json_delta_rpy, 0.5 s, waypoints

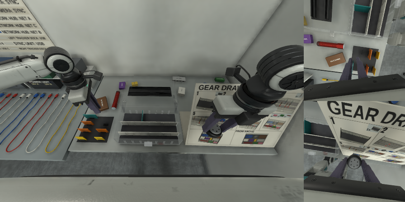R 299 -234 156, 0 0 -100, 0 -100 0, 56. L 422 269 101, 0 -1 -100, -96 -27 0, 17. Base. Head 0 52. Camera 145 0 520, 62 0 -79, 0 -100 0

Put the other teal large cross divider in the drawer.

{"right": {"position": {"x": -0.1, "y": 0.0, "z": 0.2}, "grip": 0.38}, "left": {"position": {"x": 0.8, "y": 60.1, "z": -29.4}, "rotation": {"roll": 0.1, "pitch": 0.1, "yaw": -16.0}}, "base": {"forward": 0.1, "left": 0.0, "turn_left": 0.0}, "head": {"pan": 0.1, "tilt": 0.0}}
